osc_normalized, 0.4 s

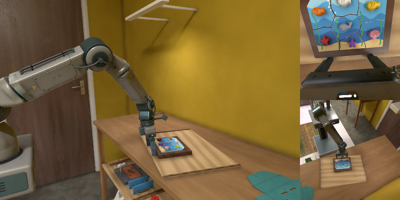R 671 45 19, 9 -3 -100, -29 -96 0, 110. Camera 212 -793 423, 48 86 -17, 87 -49 -4

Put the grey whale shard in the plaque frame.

[-0.019, -0.021, 0.330, -0.017, -0.067, 0.053, -1.00]
